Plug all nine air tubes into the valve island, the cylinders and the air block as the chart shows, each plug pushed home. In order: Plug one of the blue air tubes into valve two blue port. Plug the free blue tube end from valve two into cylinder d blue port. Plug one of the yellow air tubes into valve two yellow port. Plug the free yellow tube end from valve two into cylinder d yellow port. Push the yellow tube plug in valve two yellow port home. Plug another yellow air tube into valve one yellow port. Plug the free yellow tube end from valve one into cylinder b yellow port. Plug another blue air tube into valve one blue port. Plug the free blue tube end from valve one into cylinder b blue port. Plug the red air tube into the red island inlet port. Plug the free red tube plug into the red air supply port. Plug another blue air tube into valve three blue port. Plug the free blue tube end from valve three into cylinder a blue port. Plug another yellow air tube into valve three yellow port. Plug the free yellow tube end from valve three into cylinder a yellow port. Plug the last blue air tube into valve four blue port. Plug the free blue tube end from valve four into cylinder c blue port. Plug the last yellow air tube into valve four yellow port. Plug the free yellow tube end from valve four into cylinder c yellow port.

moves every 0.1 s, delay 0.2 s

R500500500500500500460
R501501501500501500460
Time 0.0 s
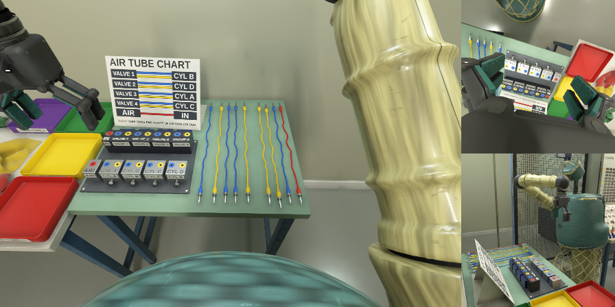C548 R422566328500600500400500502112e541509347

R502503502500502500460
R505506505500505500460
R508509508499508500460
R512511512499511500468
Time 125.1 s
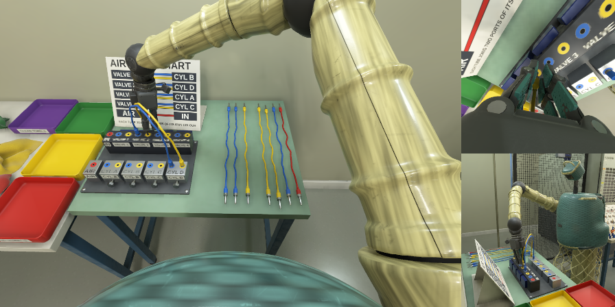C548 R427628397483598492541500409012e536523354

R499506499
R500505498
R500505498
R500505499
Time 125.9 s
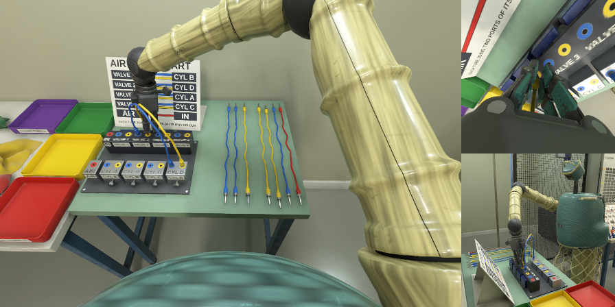C548 R427630397483598493541500409012e536524354

hold
R500506499
R499507498
R499508498
R499510499
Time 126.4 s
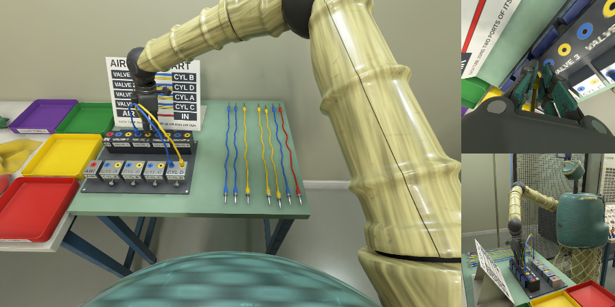C548 R427630397483598493540501409012e536523354

R499510499
R499510499
R498510499
R498510498
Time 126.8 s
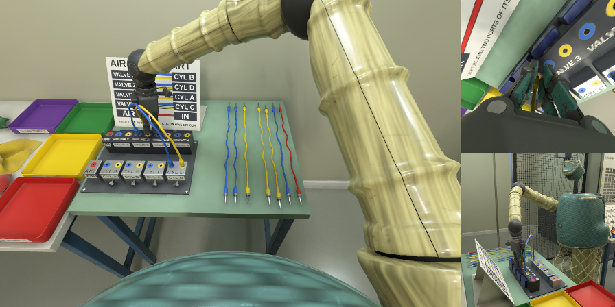C548 R427632396483598493540500409012e536524354

R499510499
R499511499
hold
hold
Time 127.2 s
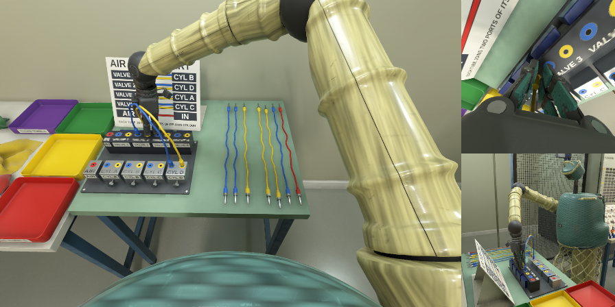C548 R427633397483598493540501409012e535525355

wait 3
R499507499
R499503499
R499500499
R499496499
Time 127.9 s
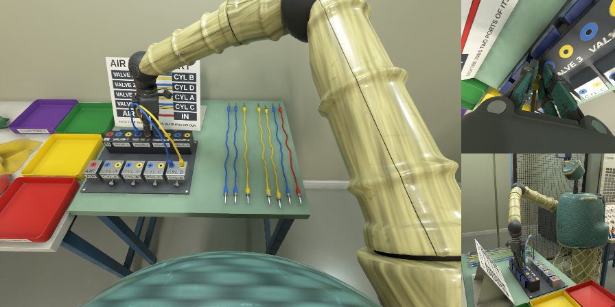C548 R427632396482598493540501409012e536525355

hold
hold
hold
hold
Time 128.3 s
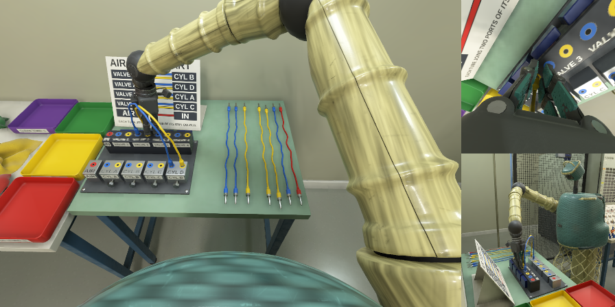C548 R427632396484599493541500409012e535524354

hold
R500497499500500500514
R500498499500500500511
R500499499
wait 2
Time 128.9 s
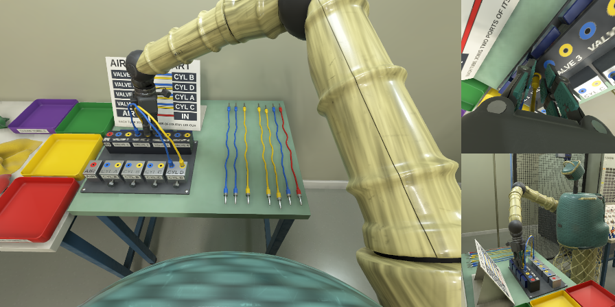C548 R427632396484599493541500409026e535524354

hold
hold
hold
hold
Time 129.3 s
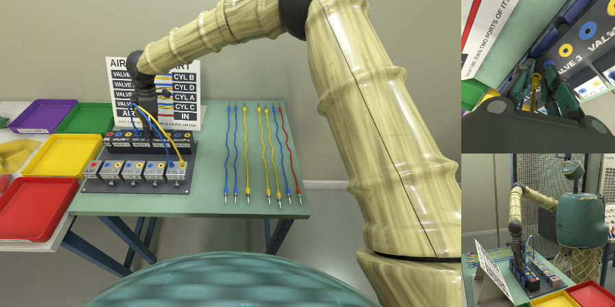C548 R427632396484599493541500409023e535524354

R502497501
R504492502
R507484503
R511477505500499499500
R518475508501499497500
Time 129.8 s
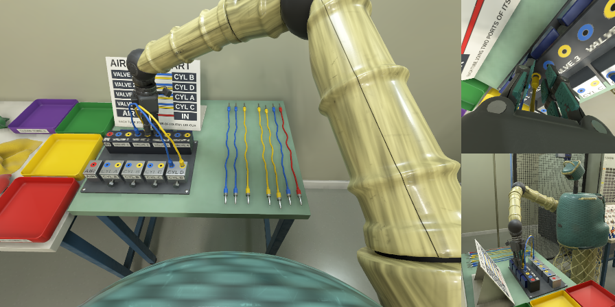C548 R428631396484599493541500409023e536523354

R524478509502499496500
R528482511502496494500
R530486513503493493500
R531489514504491492500
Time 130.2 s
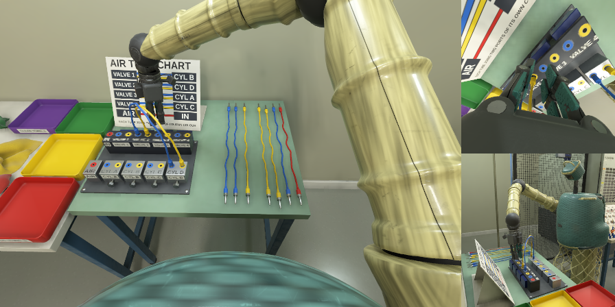C548 R435621400488599495542500409023e541517352

R532489514504489492500
R531490514504488492500
R530494514505488493500
R528496514506488493500
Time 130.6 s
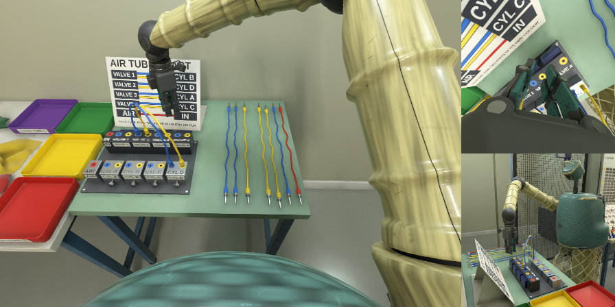C548 R449615406499600499553500415023e546512350

R528496514506488493500
R527496514506488493500
R528497514507488493500
R528499515508489493500e505487492
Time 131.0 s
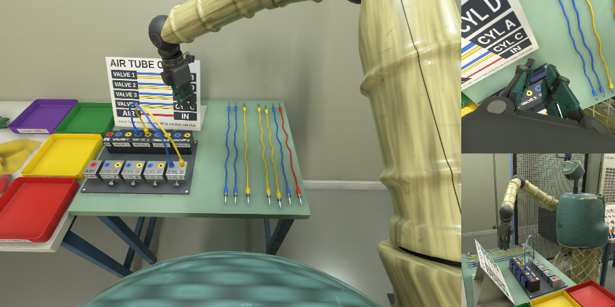C548 R462613412508599508568500427023e551509348

R528501514508489493500
R527504513508489493500
R527505513509490493500
R527507512510490494500
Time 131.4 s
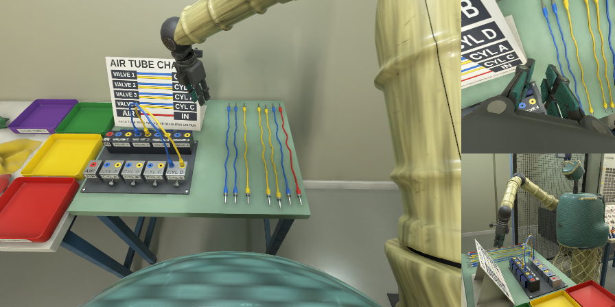C548 R474612418516596521580500440023e554504345

R526508511510490494500
R527509512510490495500
R526511513510490495500
R525514513510490495500
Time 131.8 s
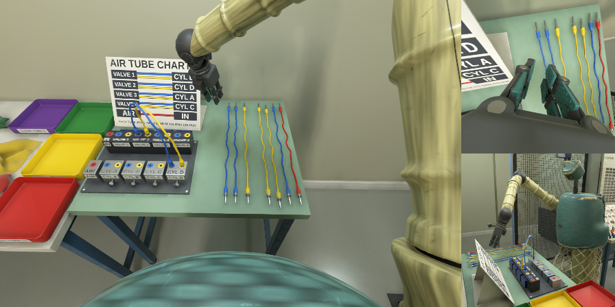C548 R486615424520591537588500453023e557500342

R523516513511490496500
R523516515511490497500
R523516518511490497500
R522517520511491497500
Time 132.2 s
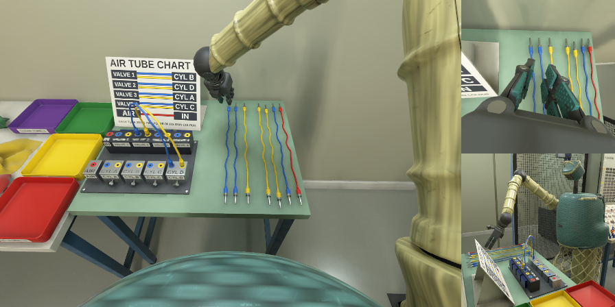C548 R497622430519582554594500467023e559498341

R519519521510491498500
R516521522509492498500
R515523523509492499500
R514524525508493499500
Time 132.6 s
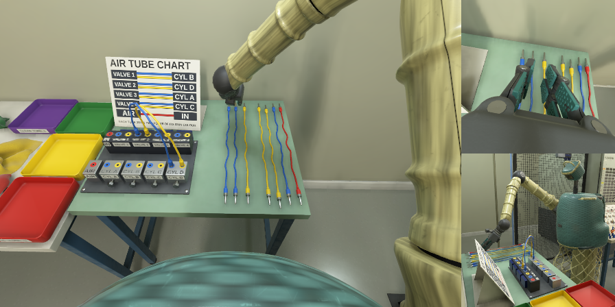C548 R507629438513572568598500481023e561501343

R514525525508494499500
R511524521507494500500
R510520517506495501500
R509513512505496500500
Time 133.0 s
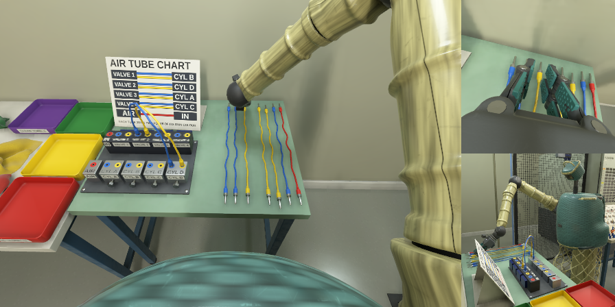C548 R513640449507563577600499492023e567513350

R506507508504497500500
hold
hold
R500500500
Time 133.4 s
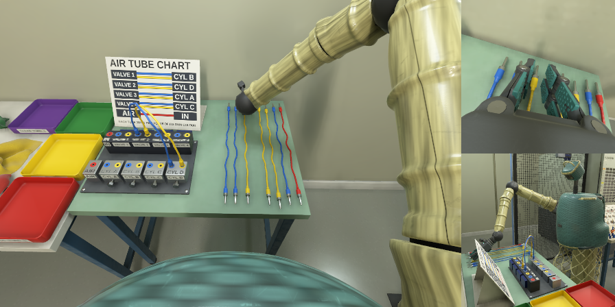C548 R517646455502558581600499498023e574522353

hold
R500500500
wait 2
R499500501
R499502502
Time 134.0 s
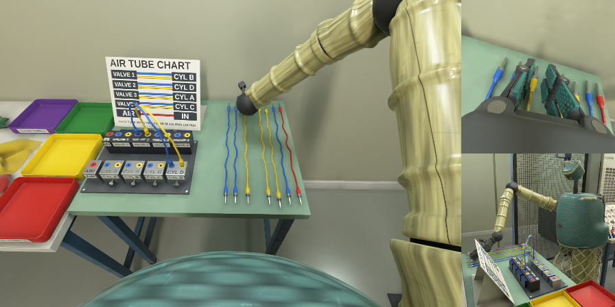C548 R517646455502558582600500498023e575523354

R499504503
R499504502
R499504502e496502502
R499504501
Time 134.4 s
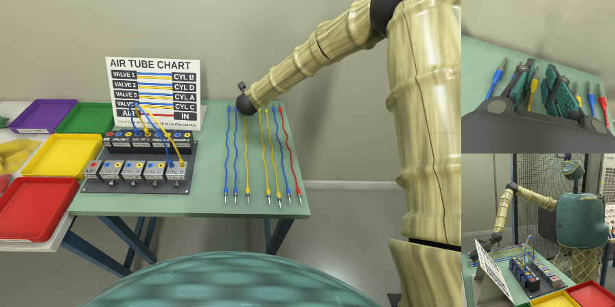C548 R517647456502558582600500498023e574524354

R499504500
R500505500
R501505500
R500505500
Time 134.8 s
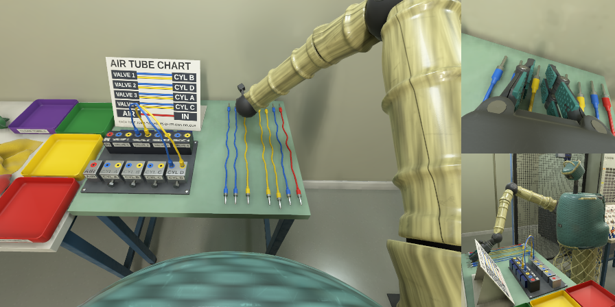C548 R517650456502558582600500498023e573525355

hold
R500500500
hold
hold
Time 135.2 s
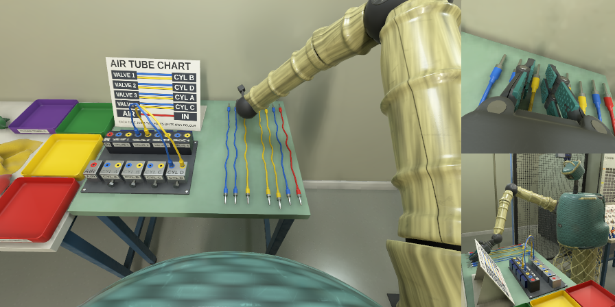C548 R517651457502557582600500498023e574527356

hold
hold
hold
R499500500500500500476
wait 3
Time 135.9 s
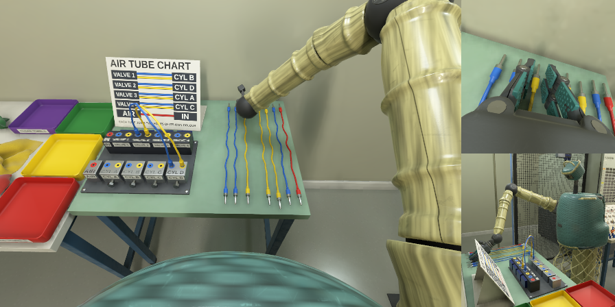C548 R517651456502558582600500498020e574527355

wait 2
R500496499
R500493499
R500487499
R500481499
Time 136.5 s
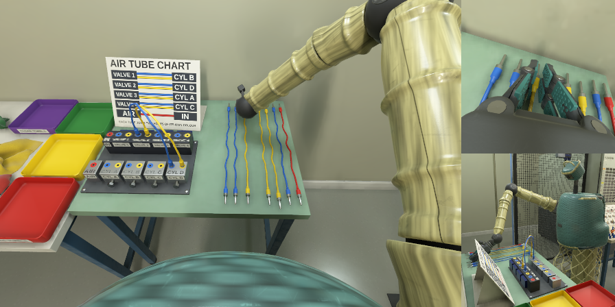C548 R517650456502558582600500498012e574526355

R500473498
R500468495e500474488
R501464492
R501462490
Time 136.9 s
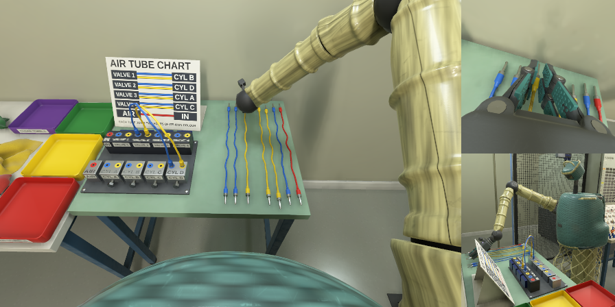C548 R517642456501557582600500498012e575520352

R501464487e501468481
R501465486
R500466485
R500466485
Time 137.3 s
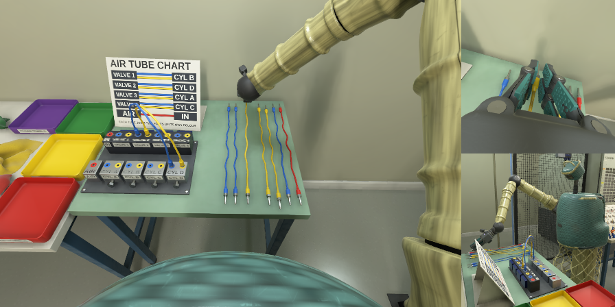C548 R517627451501557582600500498012e576507345

R501466484e500470477
R501465483
R500466481
R499467480
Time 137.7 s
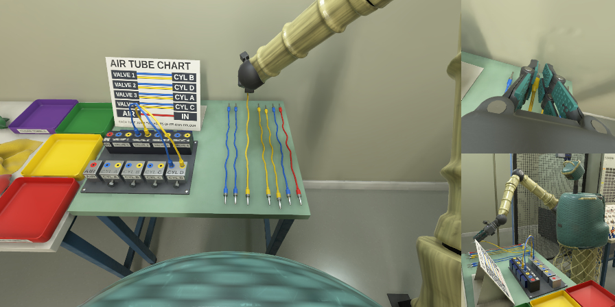C548 R518612445501557582600500498012e577494336

R499468480e499472473
R500467479499500500500
R500467479498499500500
R500467478
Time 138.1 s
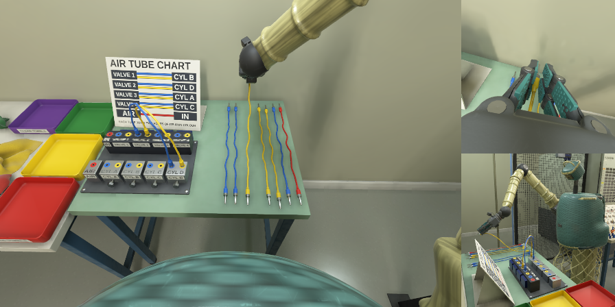C548 R518597436501557582600500498012e578482325

R500468478498499500500e497473467
R500468478498498500500
R499469477498498500500
R500469477498498500500
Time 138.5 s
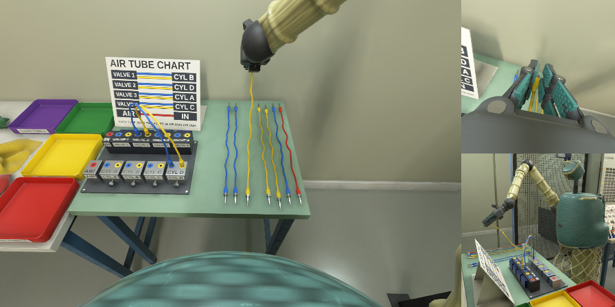C548 R518583426500559581600500500012e578470311

R501469476497498500500e494477460
R502470475497498500500
R500471475497498499500
R499471476497498499500e511488468
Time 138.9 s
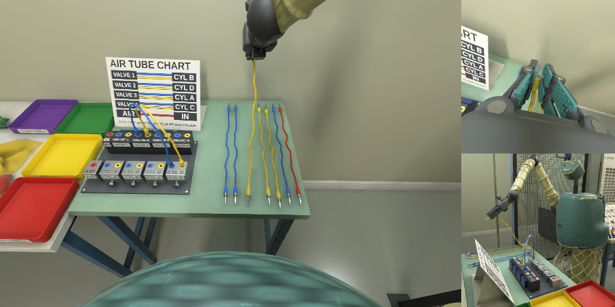C548 R518569416497561579600500503012e578460295

R498471476497497500500e535499478
R499471475497497500500e552508486
R500472475497496500500e558514492
R498473474497495500500e558519496
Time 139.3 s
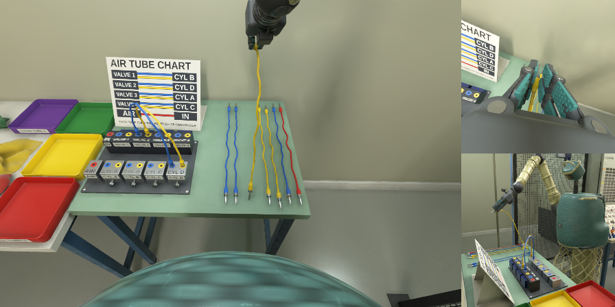C548 R518556405495564576600500507012e585455281

R498474474497495500500e556524500
R499475475497495500500e553527504
R500475475497494499500e550529506
R500476474496493499500e545531507
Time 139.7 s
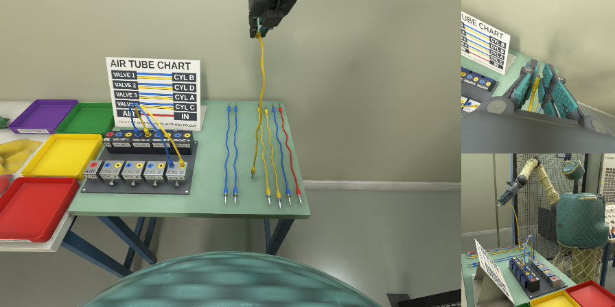C548 R517544393490567573599500513012e609463278

R499475473496494500500e540531508
R499473474497494500500e535530510
R499475476497494499500e528528513
R498477479497494499500e519520508
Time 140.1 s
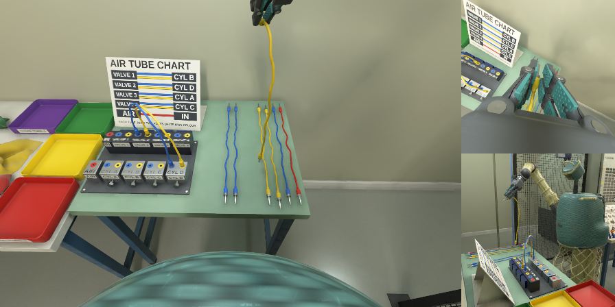C548 R517533381484571569597500522012e628475280

R497481483497496499500
R497484486498497499500
R497489490
R500494495499499500500
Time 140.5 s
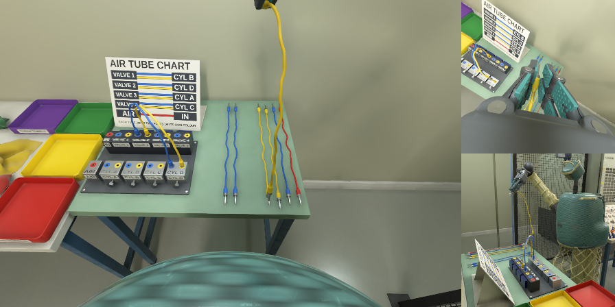C548 R516523372480573565595500530012e636483282

R500498498
hold
hold
hold
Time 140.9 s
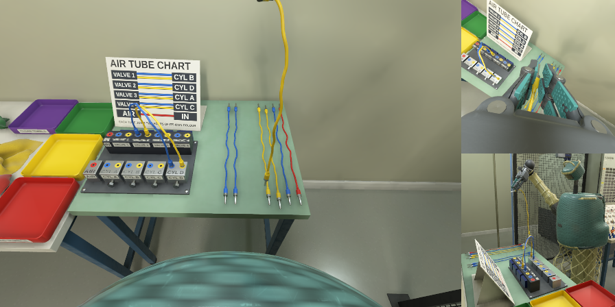C548 R516520369478574563595500532012e637483281

hold
hold
hold
hold
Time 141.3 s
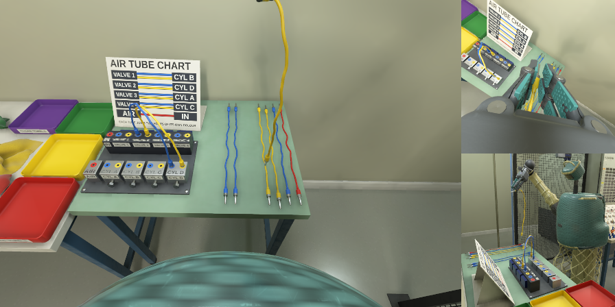C548 R516520369478574563595500532012e637483281

hold
hold
hold
hold
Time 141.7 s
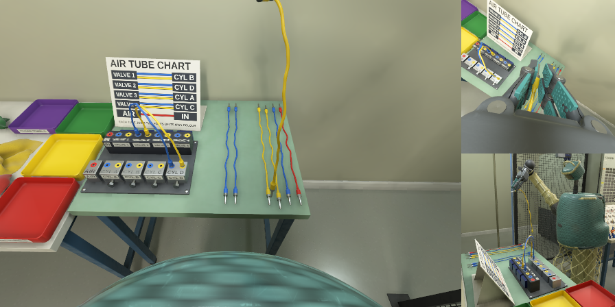C548 R516520369478574563595500532012e637483281

hold
hold
hold
hold
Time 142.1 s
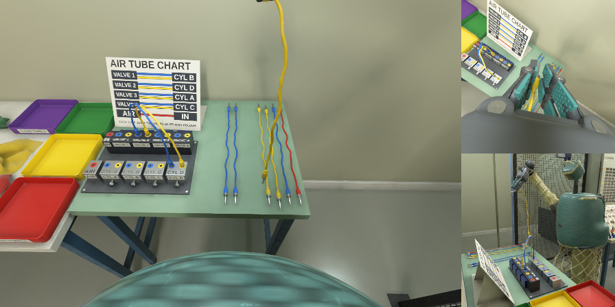C548 R516520369478574563595500532012e637483281

hold
hold
hold
hold
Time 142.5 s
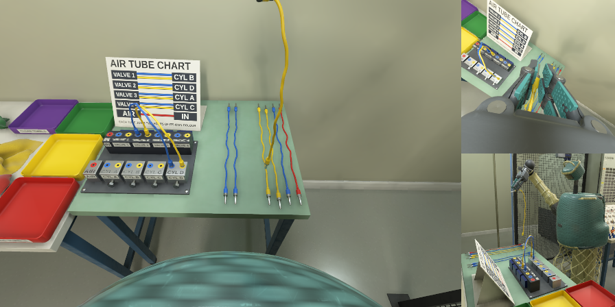C548 R516520369478574563595500532012e637483281

hold
hold
hold
hold
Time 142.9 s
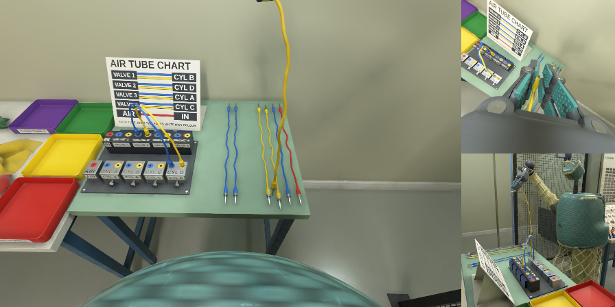C548 R516520369478574563595500532012e637483281

hold
hold
hold
hold
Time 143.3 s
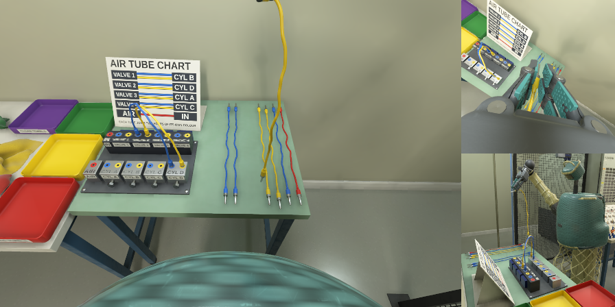C548 R516520369478574563595500532012e637483281

hold
hold
hold
hold
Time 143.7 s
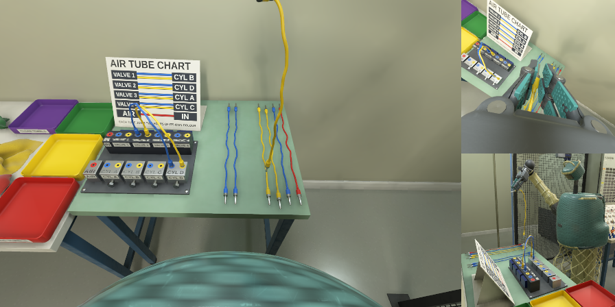C548 R516520369478574563595500532012e637483281

hold
B500500504
B500500517
B500500535
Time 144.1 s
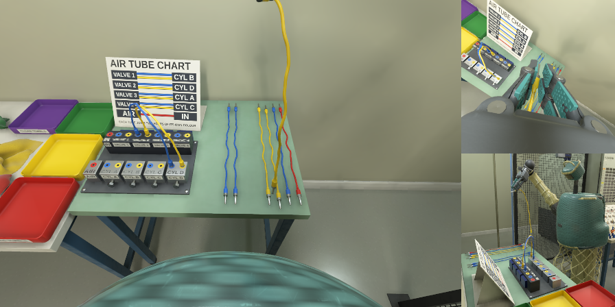C548 R516520369478574563595500532012e637483281

B500500549
R497500501 B500500557
B500500556
B500500548
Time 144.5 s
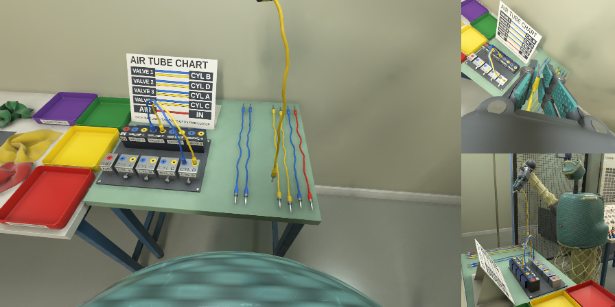C548 R516520369478574563595500532012e637483281

R500499499500499500500 B500500534
B500500516
R502500499
hold
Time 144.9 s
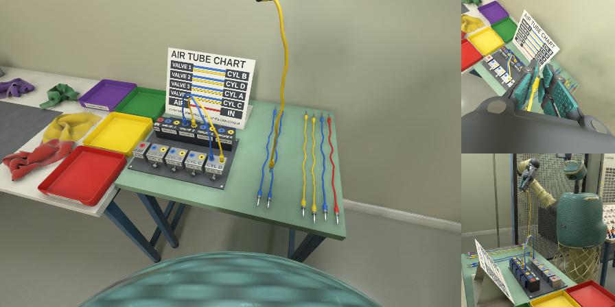C548 R516520369478574563595500533012e637483281

hold
hold
hold
hold
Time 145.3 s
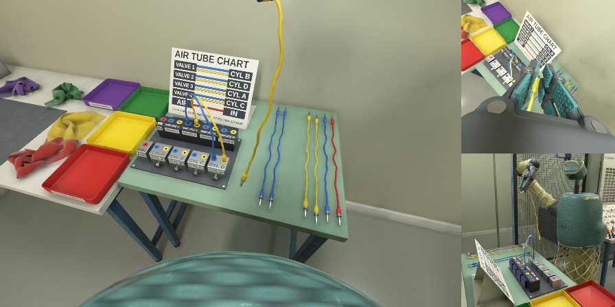C548 R516520369478574563594500533012e637483281

hold
hold
hold
hold
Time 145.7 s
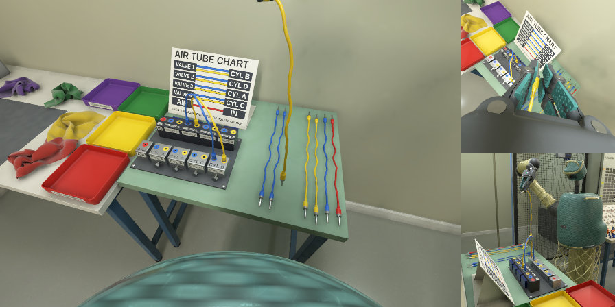C548 R516520369478574563594500533012e637483281

hold
hold
hold
hold
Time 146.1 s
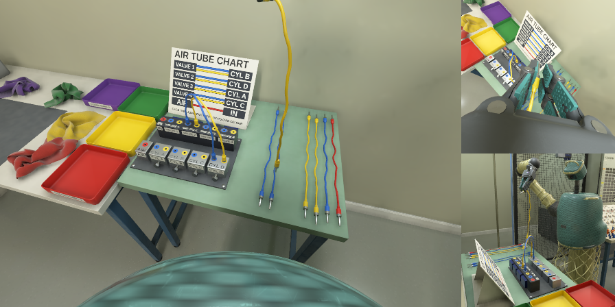C548 R516520369478574563594500533012e637483281

hold
hold
hold
hold
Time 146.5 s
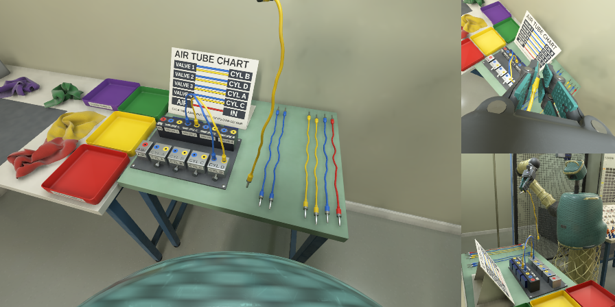C548 R516520369478574563594500533012e637483281

hold
hold
hold
hold
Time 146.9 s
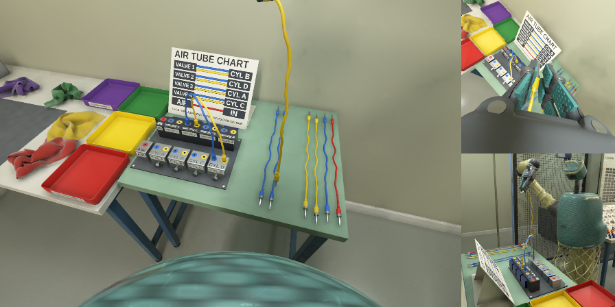C548 R516520369478574563594500533012e637483281

hold
hold
hold
hold
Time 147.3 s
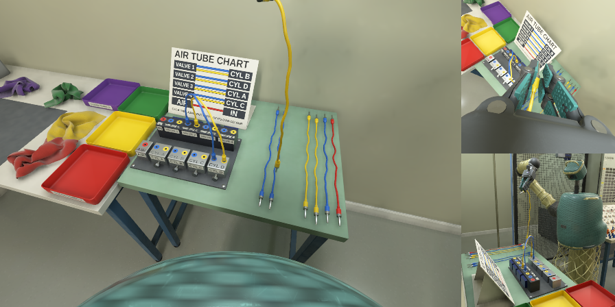C548 R516520369478574563594500533012e637483281

hold
hold
hold
hold
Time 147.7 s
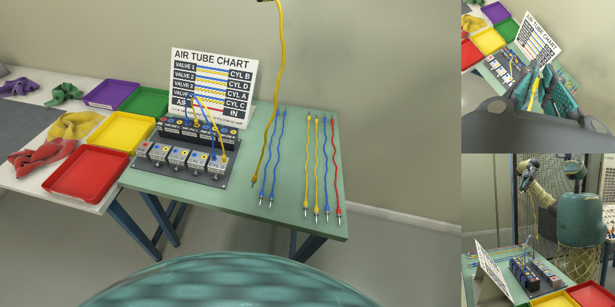C548 R516520369478574563594500533012e637483281

hold
hold
hold
hold
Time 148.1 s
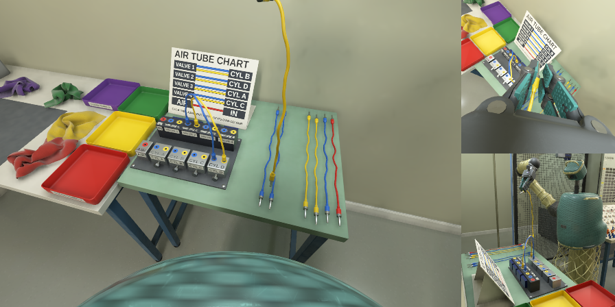C548 R516520369478574563594500533012e637483281

hold
hold
hold
hold
